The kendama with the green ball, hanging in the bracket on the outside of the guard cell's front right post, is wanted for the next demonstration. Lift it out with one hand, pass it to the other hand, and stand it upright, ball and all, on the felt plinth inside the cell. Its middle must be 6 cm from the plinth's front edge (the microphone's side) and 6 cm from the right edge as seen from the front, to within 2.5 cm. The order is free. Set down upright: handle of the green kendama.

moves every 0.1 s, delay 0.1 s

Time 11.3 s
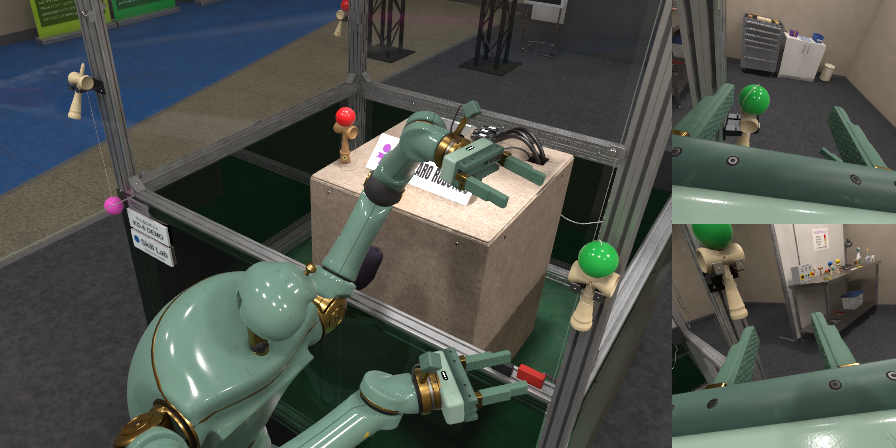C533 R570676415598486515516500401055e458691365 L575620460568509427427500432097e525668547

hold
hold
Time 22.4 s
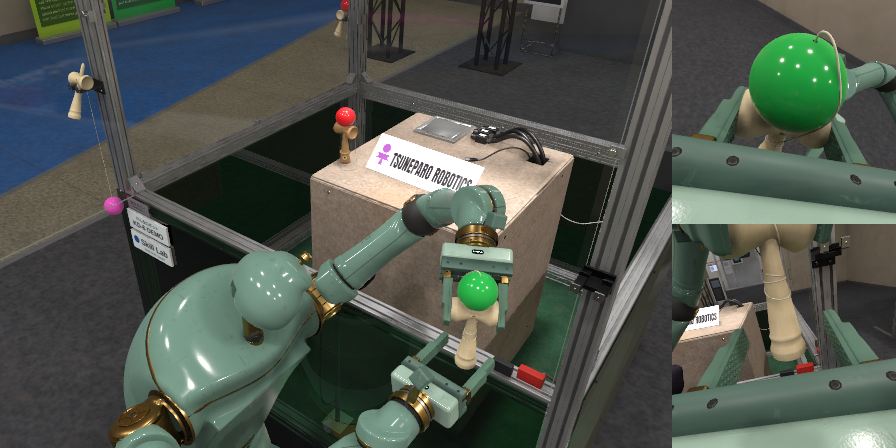C533 R552675426569487572572495430078e451697356 L551656419486541410401500515070e545674527

Re498497502 Le499490505
Re498496503 Le499489506
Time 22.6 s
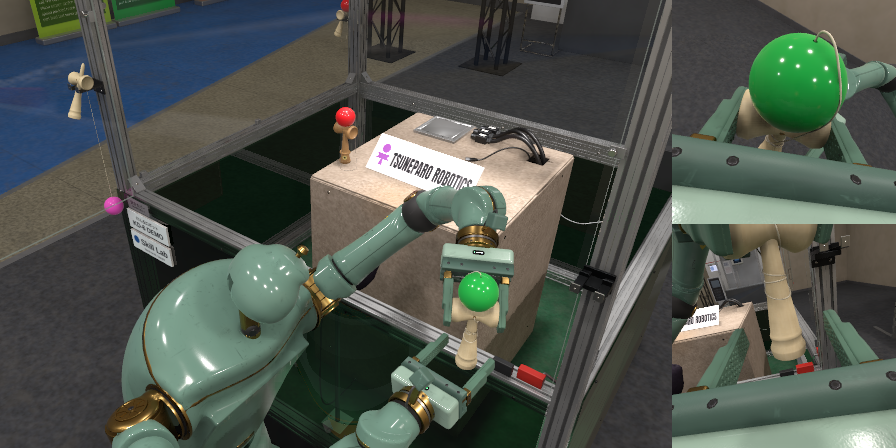C533 R552675426569487572572495430078e450697357 L551657419486541410401500515070e545672529

Re498496504 Le499488506
Re498495504 Le499488506
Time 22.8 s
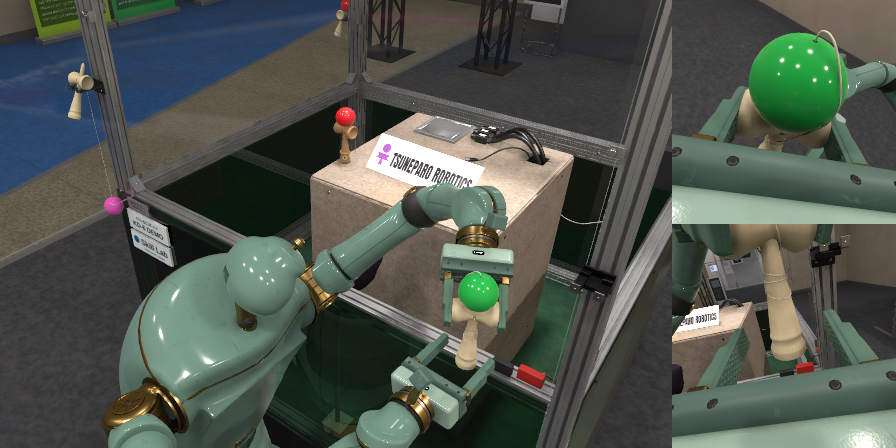C533 R552675426569487572572495430078e450696357 L551657419486541410401500515070e545670530

Re497495504 Le498488506
Re497496505 Le498488505
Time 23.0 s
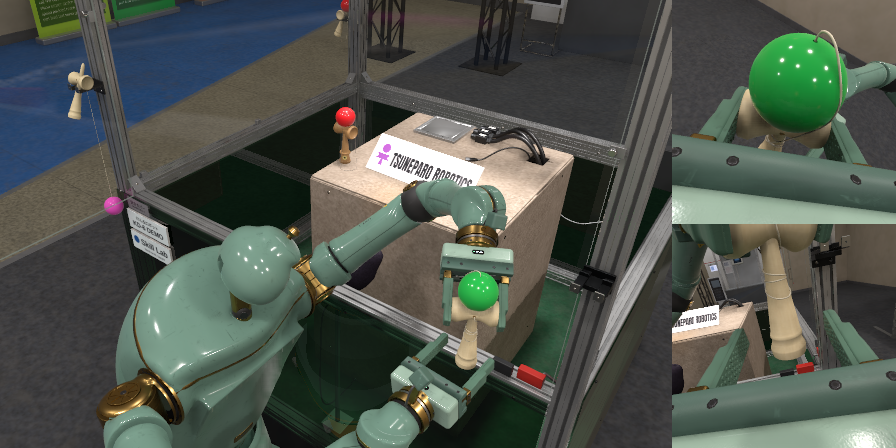C533 R552675426569487572572495430078e449695358 L551657419486541410401500515070e544667531

R499500501e497496505 Le498487505
Re497495506 Le498487505
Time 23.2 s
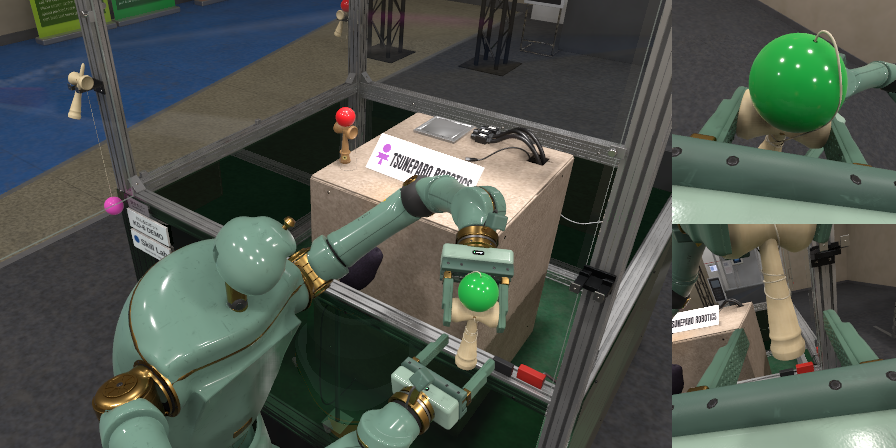C533 R552675426569487572572495430078e449694359 L551657419486541410401500515070e544665532

Re497494506 Le498487505
Re497494507 L499500501e498487505
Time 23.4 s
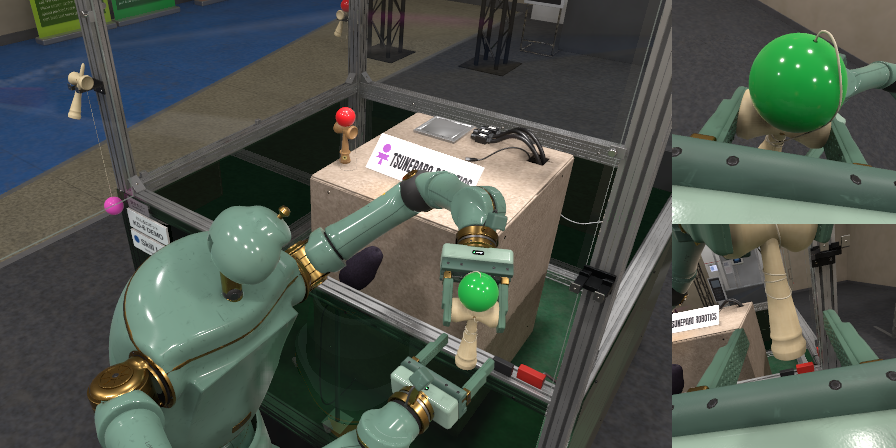C533 R552675426569487572572495430078e448693360 L551657419486541410401500515070e544662533

Re497494507 Le498487504
Re497493507 Le498487504
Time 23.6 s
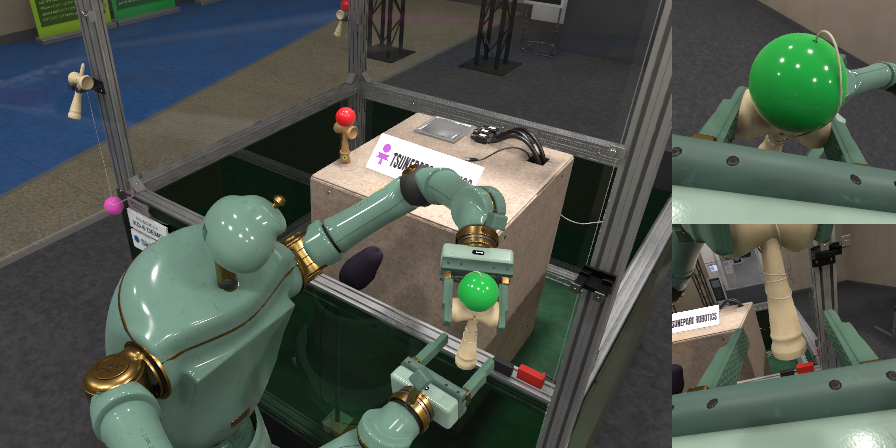C533 R552676426569487572572495430078e448692362 L551657419486541410401500515070e543659535

R499500501e497493507 Le498487503
Re497493508 L499499501e498487503
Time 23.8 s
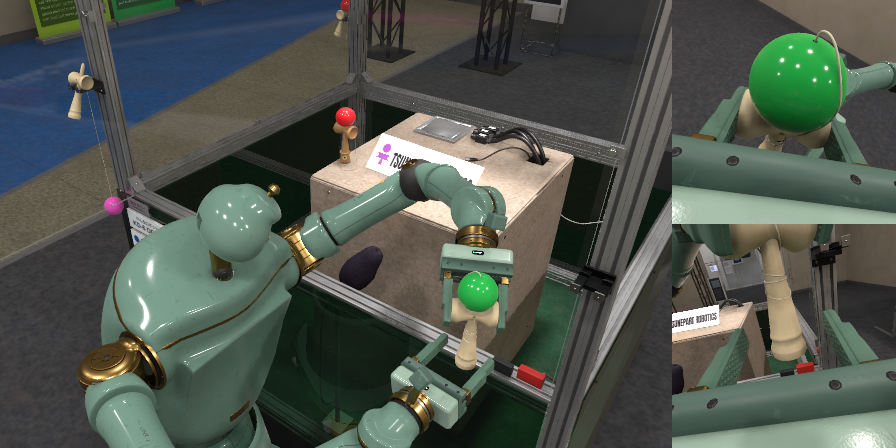C533 R552675426569487572572495430078e447690363 L551657419486541410401500515070e543657535

Re497493508 Le498487503
Re497493508 Le498487503
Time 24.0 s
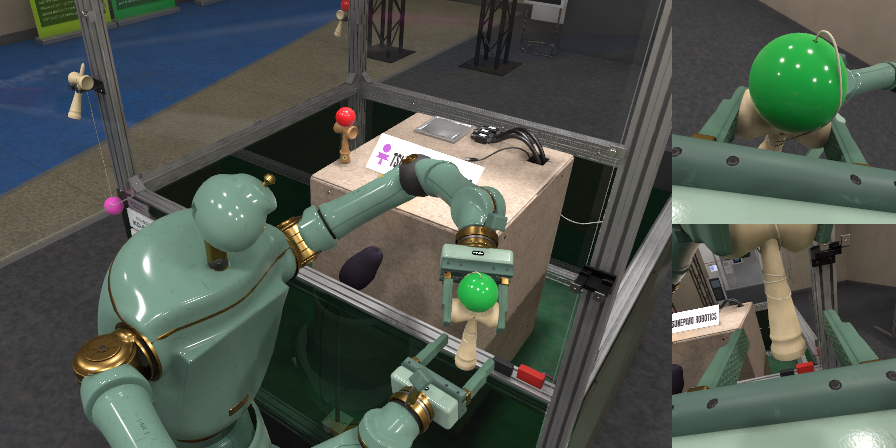C533 R552676426569487572572495430078e446689365 L551657419486541410401500516070e542654536

Re497492508 L499499501e498488502
R499499500e497492508 Le498488502
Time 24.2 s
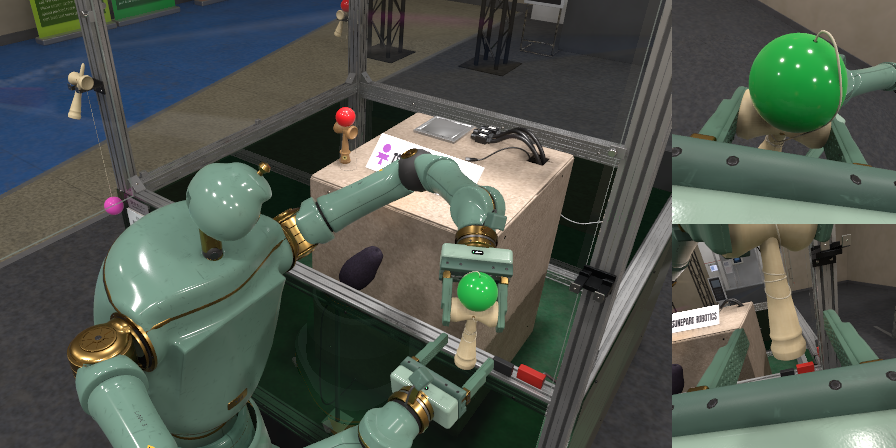C533 R552676426569487572572495430078e445687367 L551657419486541410401500516070e542651537

Re497492509 Le498488502
Re497491510 Le498488502
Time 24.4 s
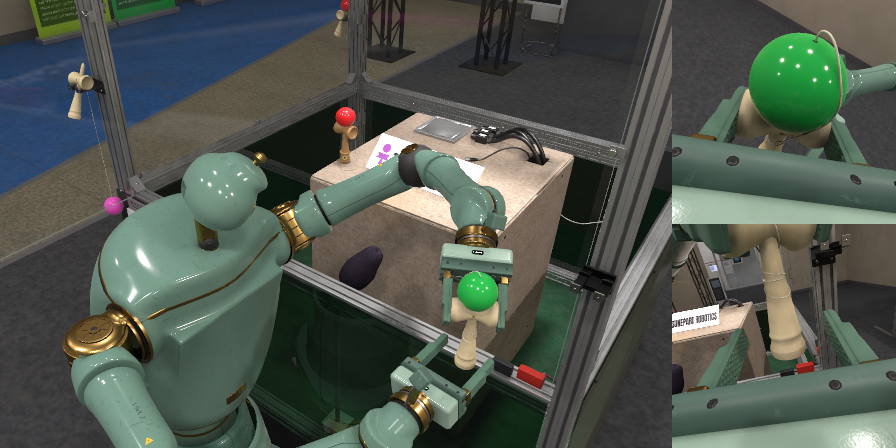C533 R552675426569487571572495430078e445686368 L551657419486541410401500515070e541649537

R499499501e498490510 Le498487502
Re498491510 L499499501e498488501
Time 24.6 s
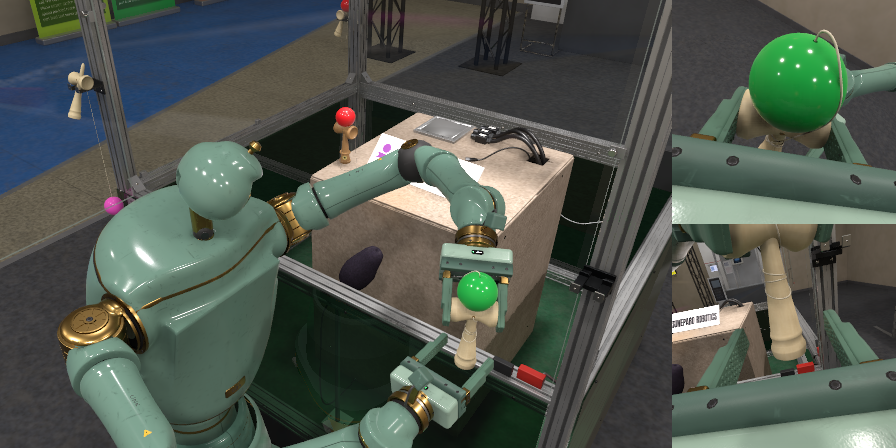C533 R552675426569487571572495430078e444684370 L551657419486541410401500515070e541646538

Re498491510 Le498489501
Re499490510 L499498501e498489501
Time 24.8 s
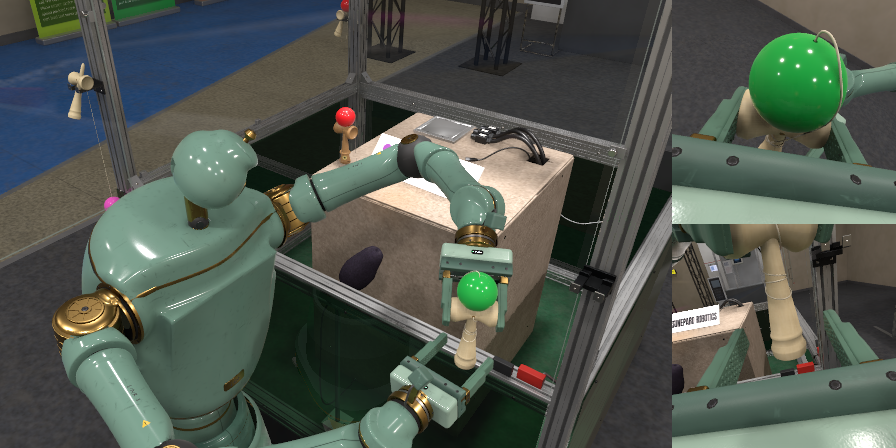C533 R552675426569487571572495430078e444682373 L551657419486541410401500515070e540644538

Re499491509 Le498490501
R499499501e499493507 Le498492500
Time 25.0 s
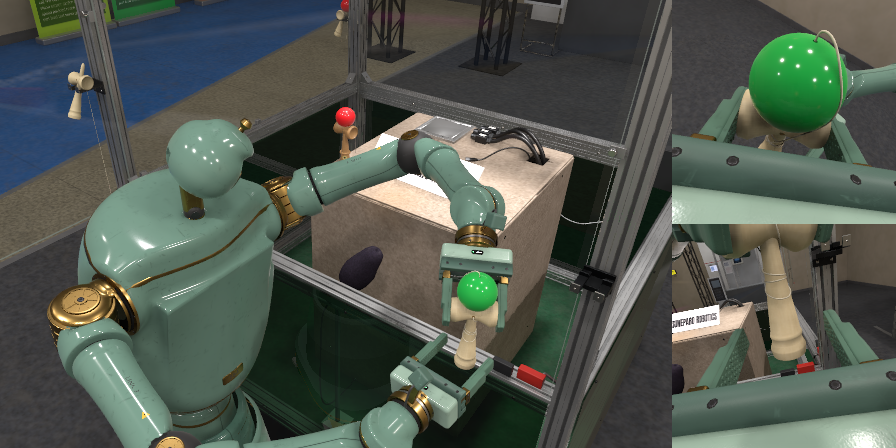C533 R552675426569487572572495430078e443680375 L551657419486541410401500516070e540641538

Re499494506 Le499494500
Re499495505 Le499495500
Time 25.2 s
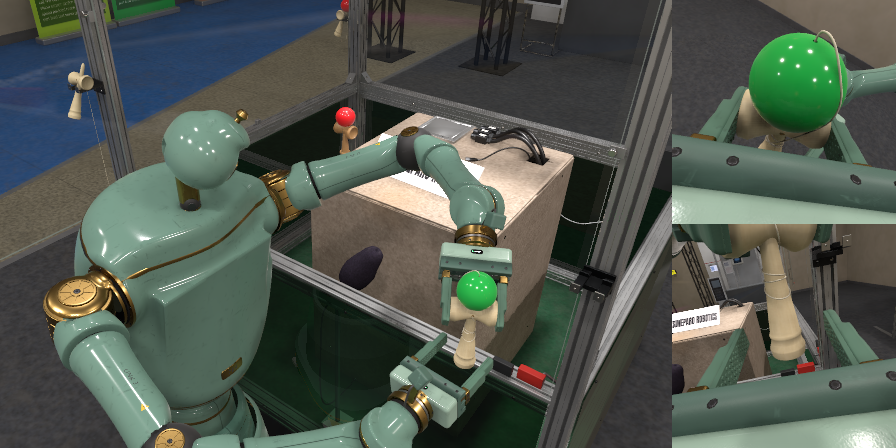C533 R552675426569487571572495430078e443678376 L551657419486541410401500515070e540640538

R499498500e500495504 L499497501e499495500
R499498500e500496504 Le499496500
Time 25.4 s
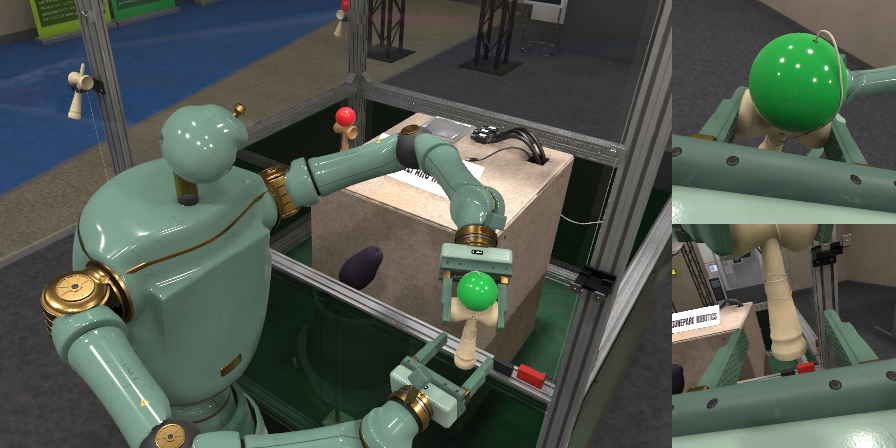C533 R552675426569487571572495430078e443677378 L551657419486541410401500516070e539639538

Re500497503
R499498501
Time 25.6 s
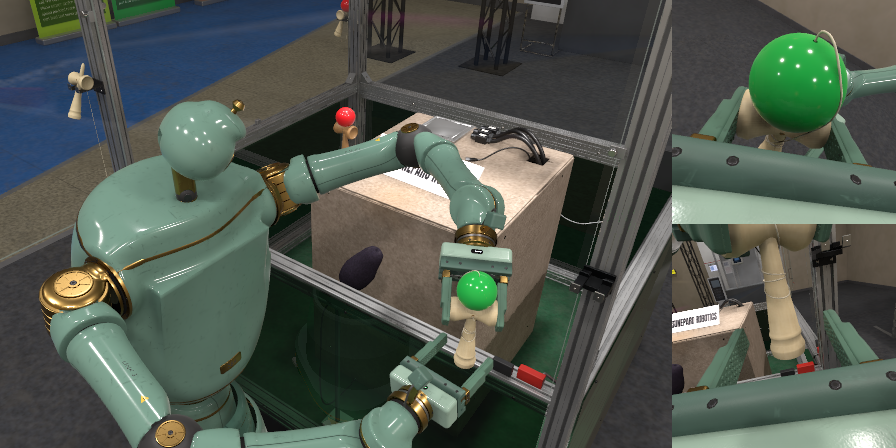C533 R552675426569487571572495430078e443676378 L551657419486542410401500515070e539638538

hold
hold
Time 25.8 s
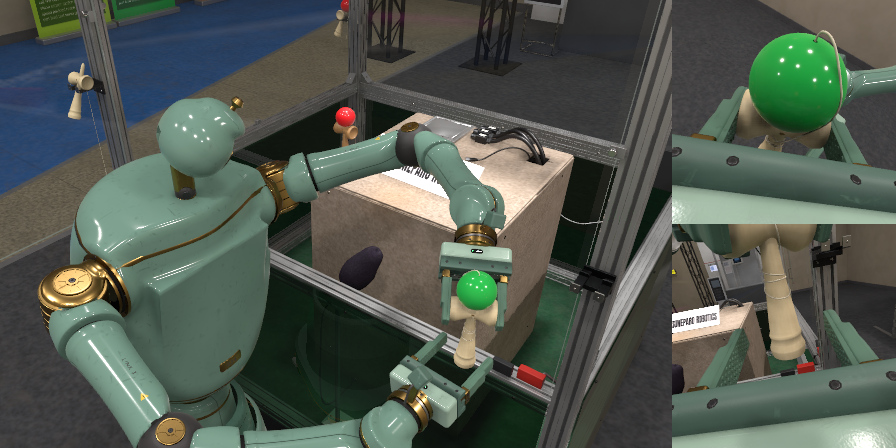C533 R552675426569487571572495430078e443676379 L551656419486541410401500515070e539638538

hold
hold
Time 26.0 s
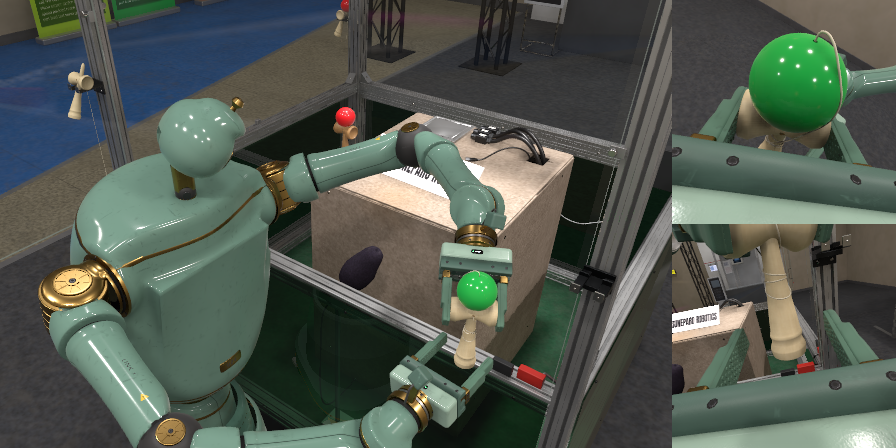C533 R552675426569487571571495430078e443676379 L551657419486542410401500515070e539638538

R496499497 L500498505
R491499492 L501498512
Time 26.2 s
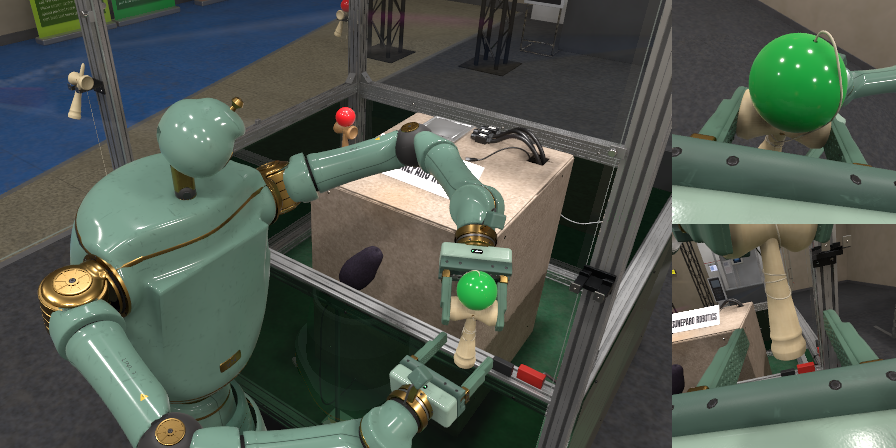C533 R552675426569487571572495430078e443676379 L551656419486542410401500515070e539638538

R484498486499500501500 L503499523
R477496480498500503500 L504499532500499500500
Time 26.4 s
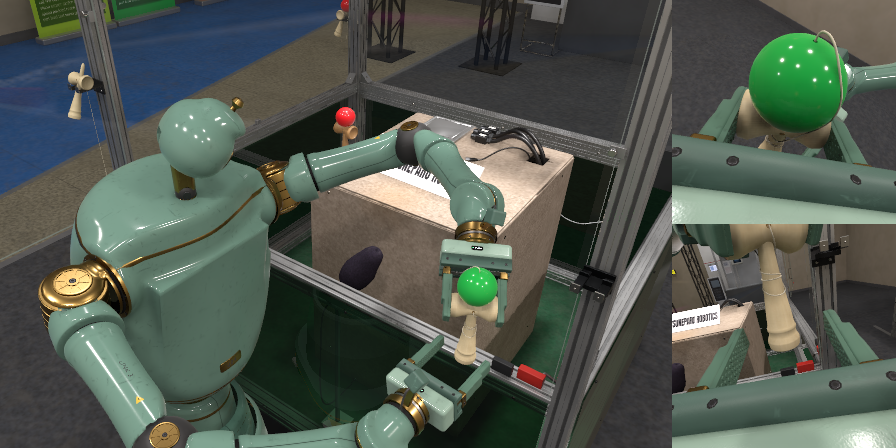C533 R550675424569487571571496430078e441676377 L552656422486541410401500515070e539638541

R472492476495500507500 L508500542500495500500
R470489476492499511500 L511503548500492500500
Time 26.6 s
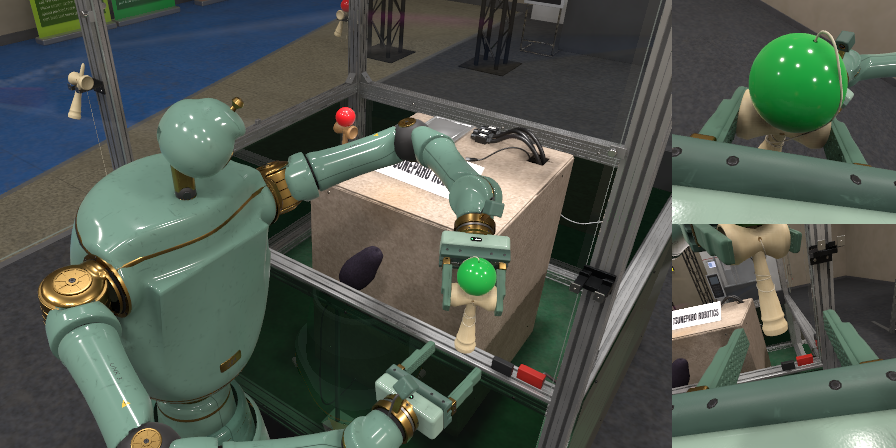C533 R545675419570491571571497430078e436675373 L553657430488541410401500513070e538639547

R473488480491499512500e475455483 L513505552501488500500
R478490484492499510500e480459490 L516506553501485501500
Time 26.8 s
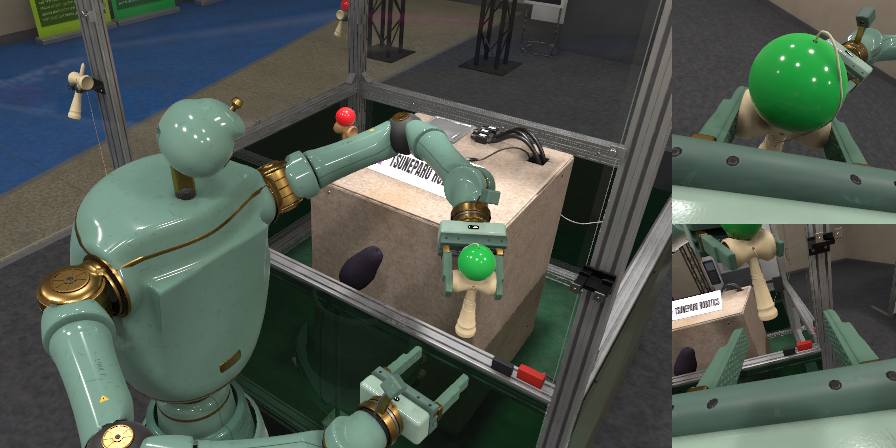C533 R539672414570501572572498430078e430667368 L556658441494541409400500506070e536639557

R484492489494500508500 L517507554501483501500
R490495493496500505500 L518508554501483500500e477518546
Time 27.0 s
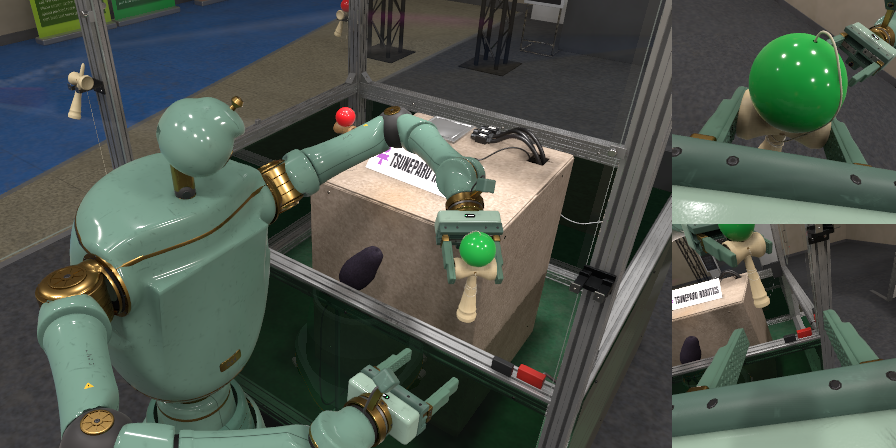C533 R535670411569509572572499431078e426659366 L560659452505541409400499494070e532640567

R495498497 L518508554501483500500e477527542
L518509554501482500500e476534538
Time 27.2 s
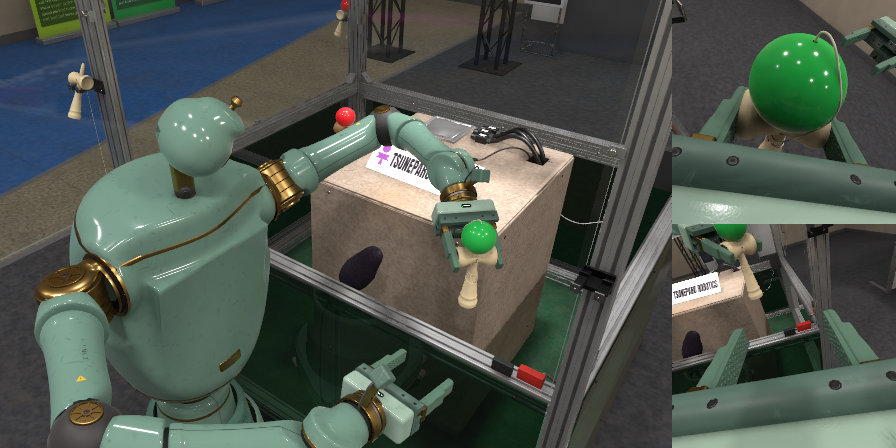C533 R533670410569513571572500431078e424655365 L563661464516542411402500482070e527644577

L518508554501482500500
L517508555501482500500
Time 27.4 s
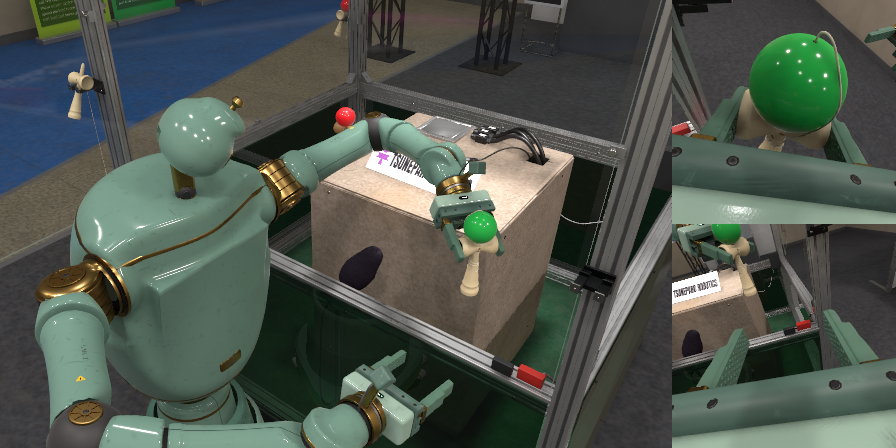C533 R533670409569513571572500431078e423654365 L567663475528542414405500469070e522651585

L518508555501481501500
L518508555501481501500
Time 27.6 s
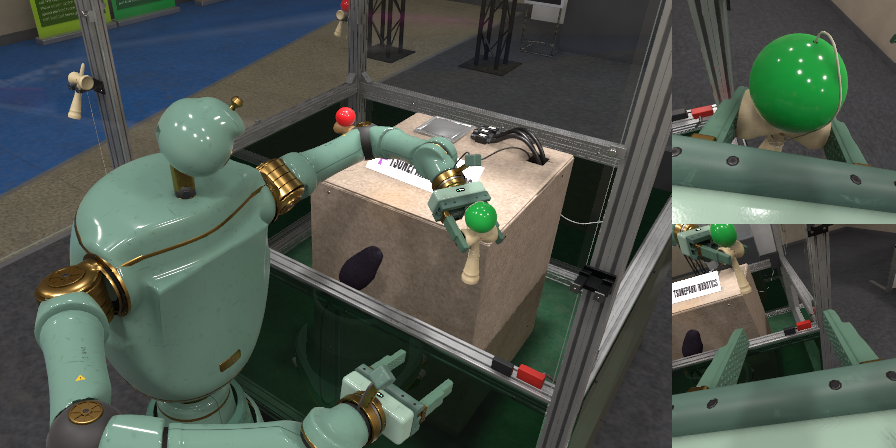C533 R533670410569513571572500431078e424654365 L570665487539542418410500457070e516660591

L518507555501482500500
L518507556501482500500e474531512
